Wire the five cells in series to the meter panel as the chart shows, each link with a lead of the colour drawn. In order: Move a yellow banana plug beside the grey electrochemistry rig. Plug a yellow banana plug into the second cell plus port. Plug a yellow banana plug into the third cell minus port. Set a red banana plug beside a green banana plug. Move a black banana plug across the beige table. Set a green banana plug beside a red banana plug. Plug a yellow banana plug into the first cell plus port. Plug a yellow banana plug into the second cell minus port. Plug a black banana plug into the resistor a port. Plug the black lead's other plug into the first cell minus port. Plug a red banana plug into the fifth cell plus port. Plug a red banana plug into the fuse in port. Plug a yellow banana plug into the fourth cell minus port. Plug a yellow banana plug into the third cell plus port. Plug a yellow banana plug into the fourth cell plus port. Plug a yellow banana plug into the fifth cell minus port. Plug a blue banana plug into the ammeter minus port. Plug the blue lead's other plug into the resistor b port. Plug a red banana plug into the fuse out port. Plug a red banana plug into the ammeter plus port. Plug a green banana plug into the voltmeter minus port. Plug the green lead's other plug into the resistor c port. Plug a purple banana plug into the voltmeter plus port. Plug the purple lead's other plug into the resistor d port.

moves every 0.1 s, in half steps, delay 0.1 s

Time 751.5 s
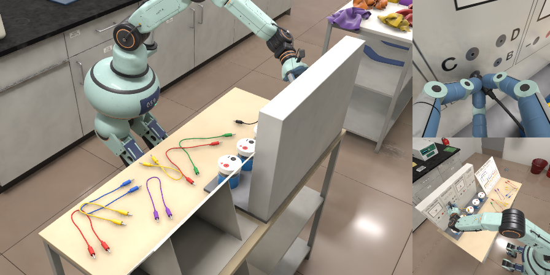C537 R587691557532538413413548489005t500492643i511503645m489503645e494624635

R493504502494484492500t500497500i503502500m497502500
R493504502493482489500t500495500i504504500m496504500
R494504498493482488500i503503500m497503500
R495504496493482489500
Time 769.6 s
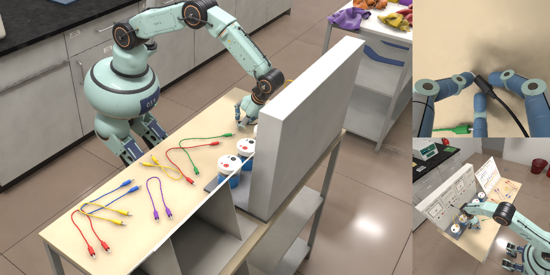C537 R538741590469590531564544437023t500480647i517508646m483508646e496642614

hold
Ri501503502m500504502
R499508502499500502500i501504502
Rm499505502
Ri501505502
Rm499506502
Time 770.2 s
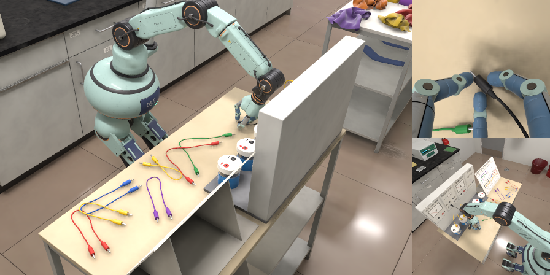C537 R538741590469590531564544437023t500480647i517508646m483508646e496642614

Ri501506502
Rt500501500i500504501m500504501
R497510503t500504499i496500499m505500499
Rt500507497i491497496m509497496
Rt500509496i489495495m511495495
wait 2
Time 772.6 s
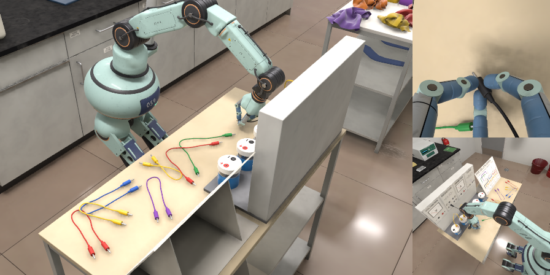C537 R538739590468590531564544437010t500487644i512505644m488505644e496640614

R510480501m508498496
R508488502
Ri491498496
R500500500
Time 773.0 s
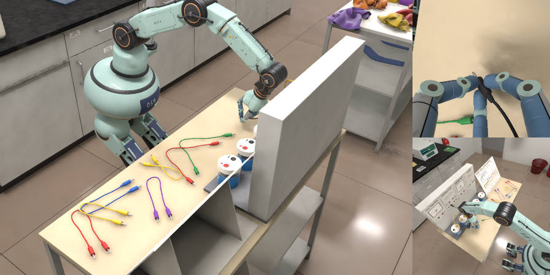C537 R540736591468590531564544437010t500487644i512505644m488505644e496640615

hold
R500498500t500501499i491499496m509499496
R504490501497500497500
R510480501493500496500
R514470502485502493500
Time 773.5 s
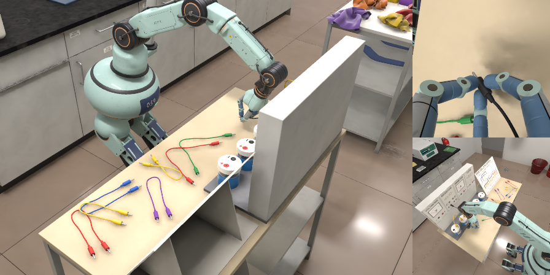C537 R540734590469591529565542436010t500487644i512506644m488506644e495638616

R518462501480504492500t500501500
R517464505474504490500
R519468508469506491500
R520468510470508489500
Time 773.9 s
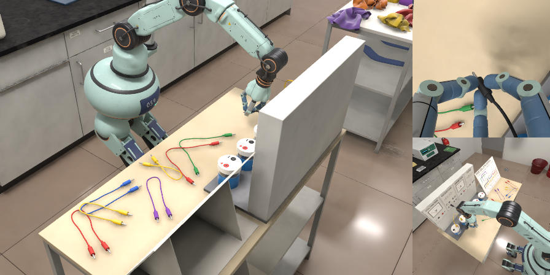C537 R544727591476596515565527429010t500487644i512506644m488506644e492628623

R524464511471508487500i490499496
R526462512471508487500
R527462514471510487500
R528462517473512486500m510499496
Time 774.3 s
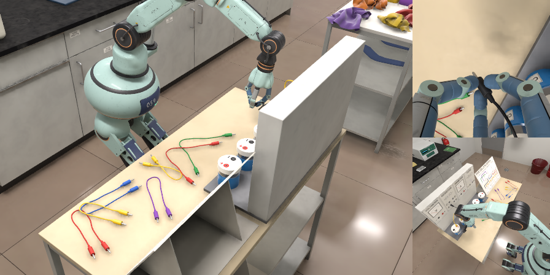C537 R550720593485599494561504421010t500487644i512506645m488506645e488619631

R531460522475512486500
R536460526475514486500t500499500m510499495
R540464527474516488500i490498495
R543472524474518488500
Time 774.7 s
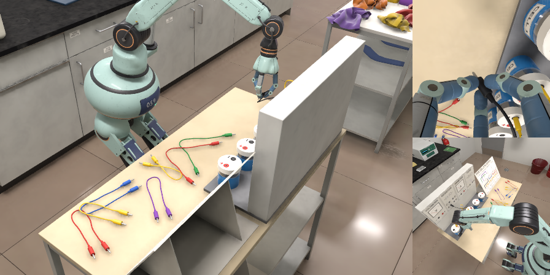C537 R557711597494597476552483416010t500487644i512506645m488506645e487615638

R546480520476520489500
R552486522478522489500i490499495
R554488523478522489500
R554488516478522489500
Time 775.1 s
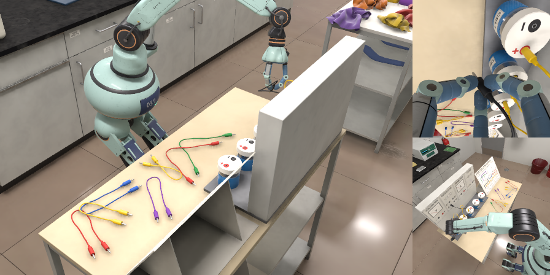C537 R568707601496592460537465414011t500487644i512506644m488506644e492618643

R549492511478524489500
R544496507480524490500
R541498504480524490500
R536502498480524490500
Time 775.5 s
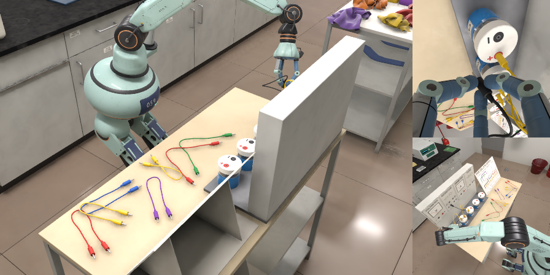C537 R578705603494585448518449416011t500487644i512506644m488506644e500627647

R533508493483524488500
R538518493486520490500i489499495
R540526493490512491500
R530524490494506494500
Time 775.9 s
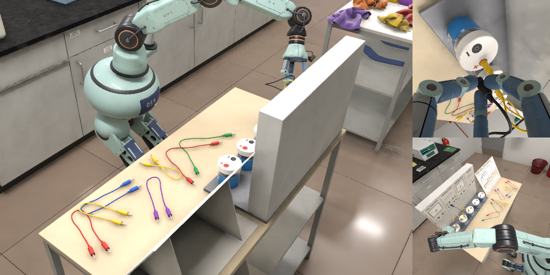C537 R586707601491579440501440420011t500487644i512506644m488506644e508639648

R518516489
R507506492499500498500
R503502497
hold
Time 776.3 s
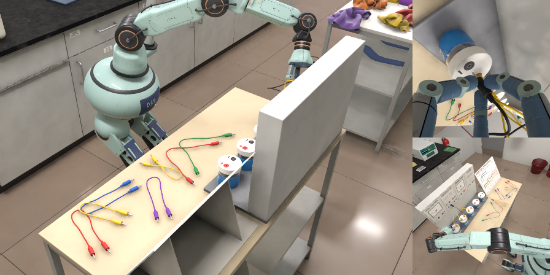C537 R589710600492578438498438422011t500487644i512506644m488506644e510643648

R500500500
Rm511498495
R500502500
R501506502
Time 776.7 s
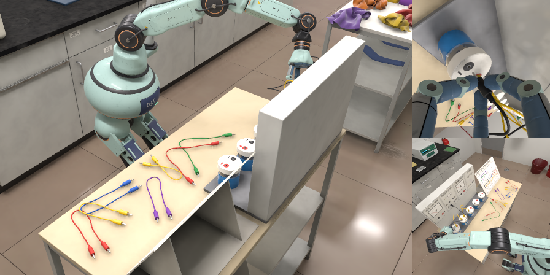C537 R590710599492578438498438422011t500487644i512506644m488506644e510643648

R501510502498500499500
R499512502
R498510499t500500501
hold
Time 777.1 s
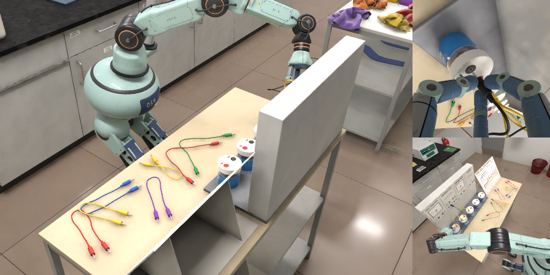C537 R590712600492578437497437422011t500487644i512506644m488506644e510643648

hold
hold
hold
R501502502
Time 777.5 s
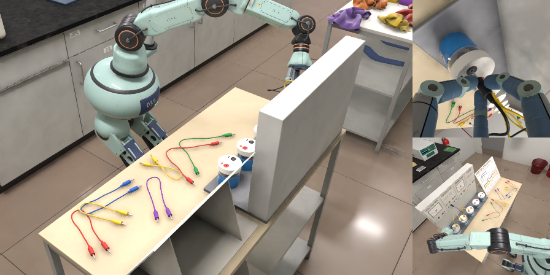C537 R589712600492578437497437422011t500487645i512506644m488506644e510643648

R501504502
R500506500
R500506500
R500506500
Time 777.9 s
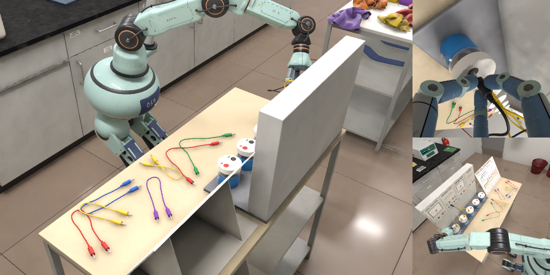C537 R590713600492578437498437422011t500487645i512506644m488506644e511644648

R500504500
R500504500
R500504500
R500506500
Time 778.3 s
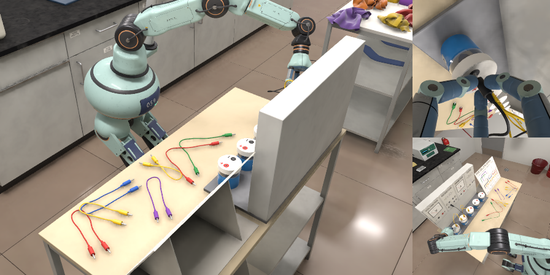C537 R590714600492578437497437422011t500487645i512506644m488506644e511644648

Rm511499495
R502506501
R502506501m510499495
R500506500499500502500
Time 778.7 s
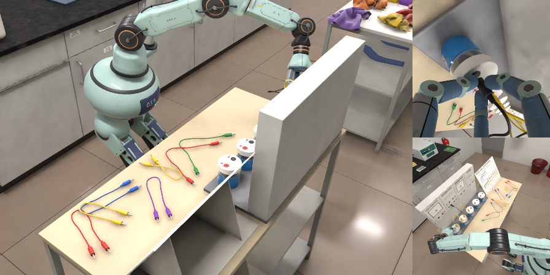C537 R590715600492578437497437422011t500487645i512507644m488507644e511645648

R500500500500500500500t500504498i494496497m507496497
hold
Ri493497497
Rt500502498
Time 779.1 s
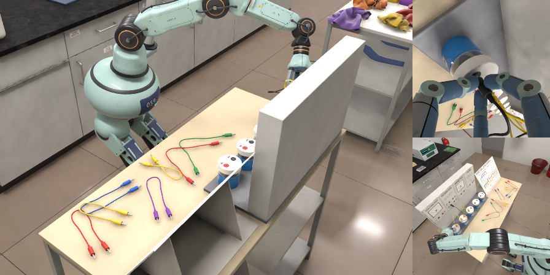C537 R590715600492578437497437422010t500488643i512506644m488506645e511644648

hold
Ri492498496m508497496
hold
R501502498t500501500m508498496
hold
R501504498
Ri491499496
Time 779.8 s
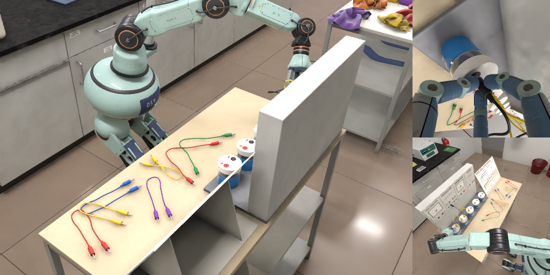C537 R590715600492578437497437422010t500488644i512506644m488506644e511645648

R500504500499500502500m509498496
hold
Rt500500501
hold
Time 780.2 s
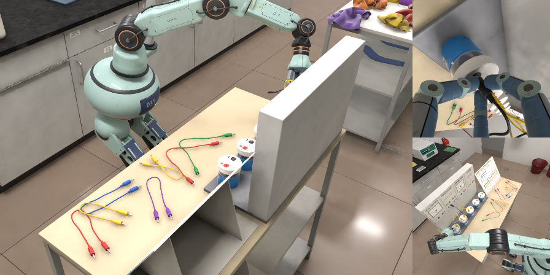C537 R590715600492577437498437423010t500488644i512506644m488506645e511645648

R501500498502500499500
R501498498504500499500
R499494496509500498500i494499498m506499498
R499490496513500498500i499500500m501500500
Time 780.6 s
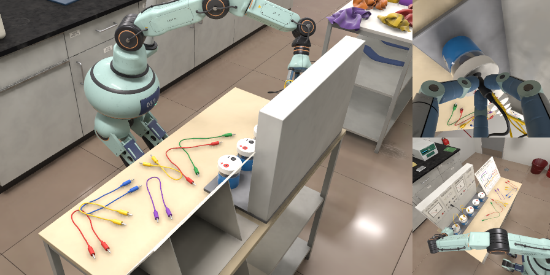C537 R590715600492580440498440420010t500488645i512506644m488506645e511644647

R497486495518500497500t500498500i501501500m499501500
R499486496520500498500i501501500m499501500
R499490496521500498500i501501499m499501499
R499496496524500497500
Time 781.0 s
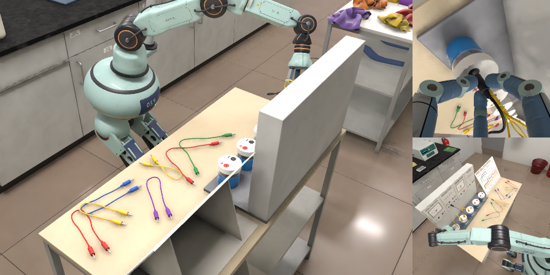C537 R590713599494587452497452413014t500486645i514507645m486507645e509642644

R498500493522500496500
R498502493520500498500t500499500
R499502496517500499500t500498500i500500501m500500501
R499502498515500498500
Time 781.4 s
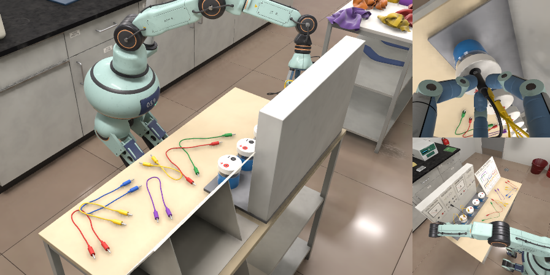C537 R589713599496594465496465406015t500485645i514507644m486507645e508642639

R498500499509500498500
R498500499t500498501i501501501m499501501
Rt500497501i502502501m498502501
hold
Rt500498501
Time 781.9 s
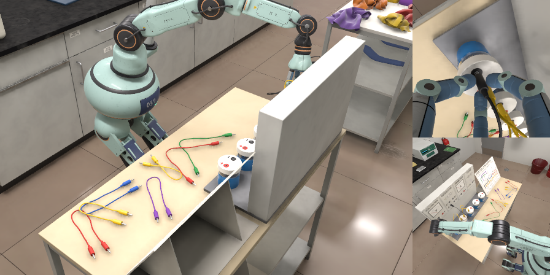C537 R589713599496595469495469405020t500482646i516509646m484509646e508642638

Ri499500500m501500500
R500502500t500504499i495497498m506497498
R502504501t500501500i499500500m501500500
Rt500507497i491495496m509495496
R502502501t500503501i499499501m501499501
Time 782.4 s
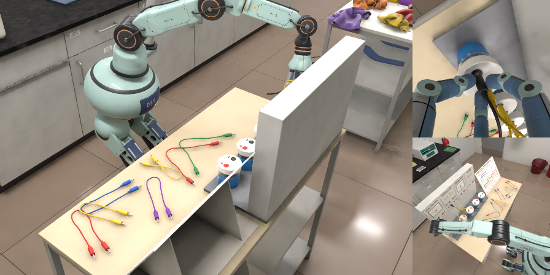C537 R589714599496595469495469405014t500484645i513507645m487507645e508643638

hold
R502500501t500499500i499500500m501500500
Rt500507495i488494492m513493492
Rt500515491i479488485m522488484
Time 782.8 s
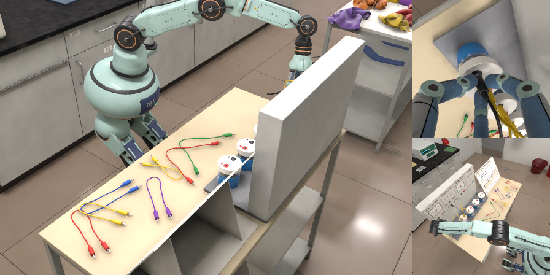C537 R590714599496595469495469405010t500486645i511506645m489506645e508643638

Rt500517490i478488484m522487483
Ri479489486m521489485
Rm520489486
hold
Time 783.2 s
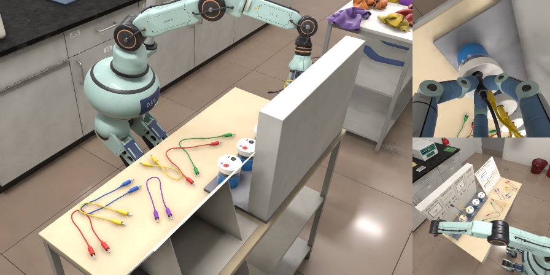C537 R590714599496595469496469405007t500487644i510505644m490505644e508643638

hold
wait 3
R498496499
hold
hold
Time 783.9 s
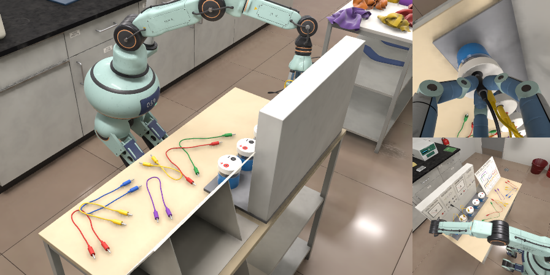C537 R590714599496595469495469405007t500487644i510505644m490505644e508643638

hold
R500500500
R500502500
R500504500
R500506500
R500508500
R498508499
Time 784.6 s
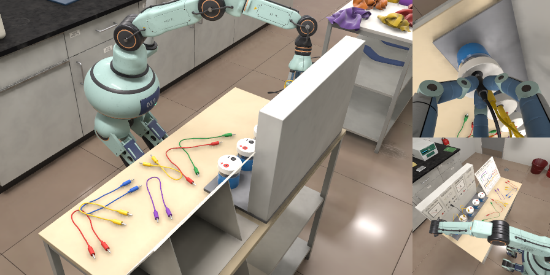C537 R590714599496595469495469405007t500488644i510505644m490505644e508643638

R498508499
R498508499
R500510500
R500510500
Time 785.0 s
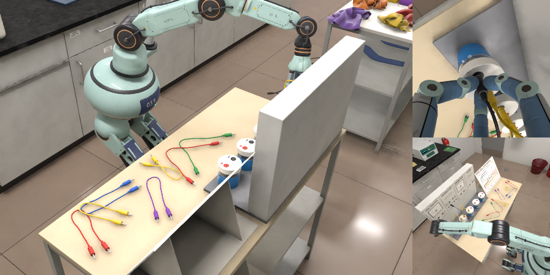C537 R589715599496595469495469405007t500488644i510506644m490505644e508643638

R500512500
R501512498
R501514498t500514493i480488486m521489486
R500516500
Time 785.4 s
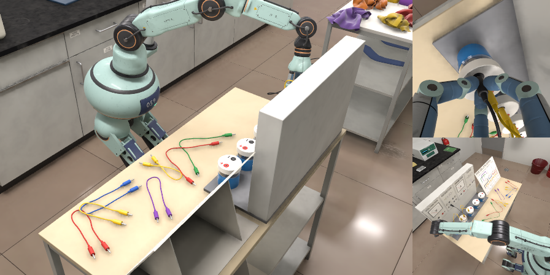C537 R590715599497595469495469405007t500488644i510506644m490505644e508643638

R500518500
hold
hold
hold
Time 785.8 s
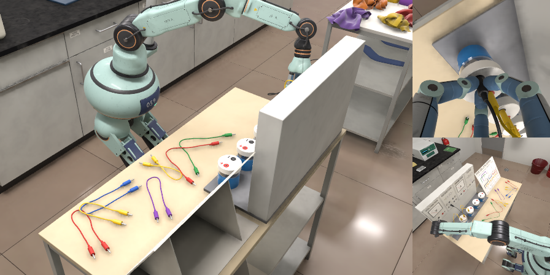C537 R590716599496595469495469405007t500488644i510506644m490505644e508643638

hold
R500508500
R501506498
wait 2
R500504500
R500500500
R501498498
R501496498
R500496500
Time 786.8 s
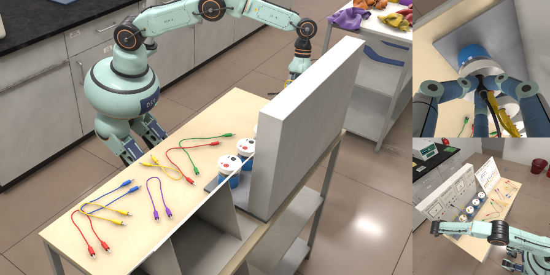C537 R590716599496595469495469405007t500487644i510505644m490505644e509644638

R500494500
hold
R500494500
hold
R500492500
hold
R500494500t500516491i479489485m521491485
